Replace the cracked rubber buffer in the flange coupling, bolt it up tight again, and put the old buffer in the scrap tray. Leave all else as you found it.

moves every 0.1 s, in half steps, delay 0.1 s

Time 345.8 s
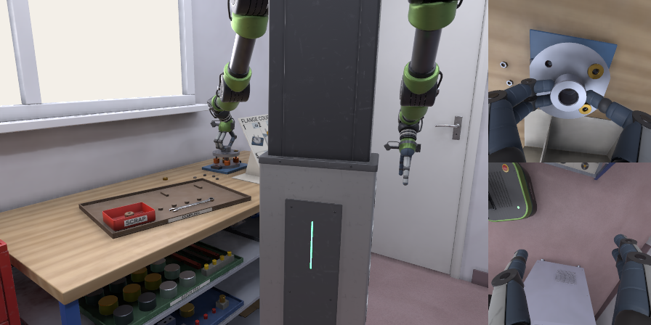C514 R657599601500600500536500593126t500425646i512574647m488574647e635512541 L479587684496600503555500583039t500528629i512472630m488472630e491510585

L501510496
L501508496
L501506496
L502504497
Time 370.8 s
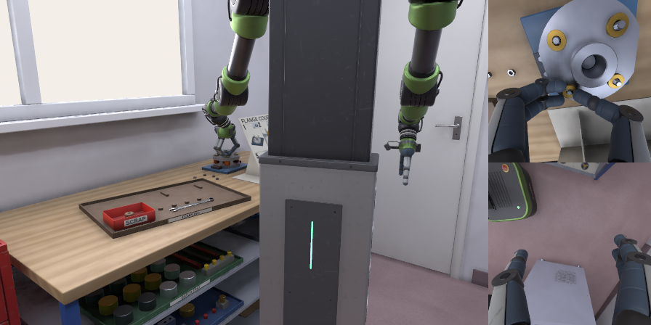C514 R657599601500600500536500593126t500425646i512574647m488574647e635512541 L480592672500600500582500558009t500513629i512487631m488486631e490514581

Lt500501500i500499500m500499500
Lt500502500i500498500m500498500
L501498498t500504500i500496500m500496500
Lt500510500i500491500m500491500
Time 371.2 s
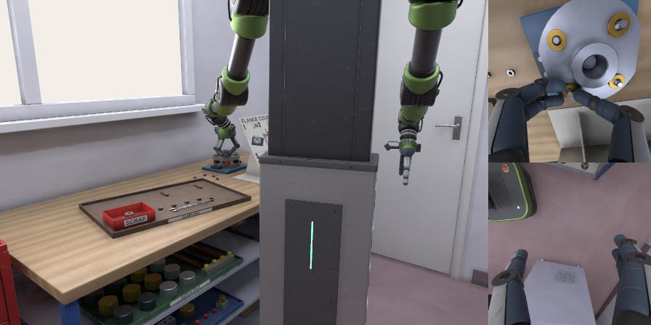C514 R657599601500600500536500593126t500425646i512574647m488574647e635512541 L480592672500600500582500558013t500515629i512485631m488485631e490514581

Lt500510500i500491500m500491500
Li500493500
Lm500497500
hold
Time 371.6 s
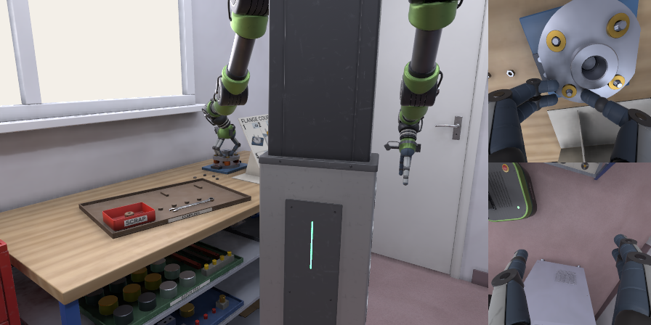C514 R657599601500600500536500593126t500425646i512574647m488574647e635512541 L480592672500600500582500558032t500525629i512476631m488476631e490513581

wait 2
L501492496
L501484496
L500468493500498500500
L501454488500496500500t500496500i500504500m500505500
L496450471501490498500t500498499i500502499m500502499
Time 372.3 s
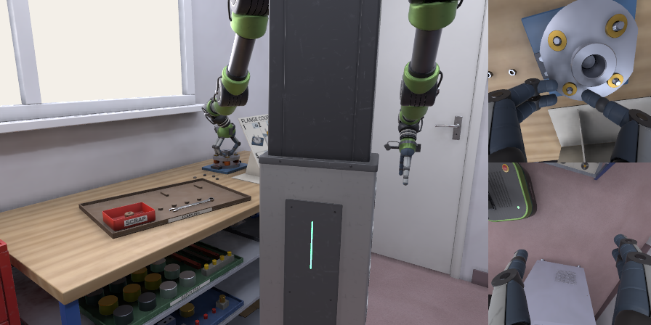C514 R657599601500600500536500593126t500425646i512574647m488574647e635512541 L480589672500600500581500558032t500525629i512476631m488476631e490515579

L491460447501482498500t500496498i500503499m500503499
L483488420501472498500t500499500i500501500m500501500
L477516401500466500500t500497499i500502499m500502499
L474542391500460500500t500499501i500502500m500502500
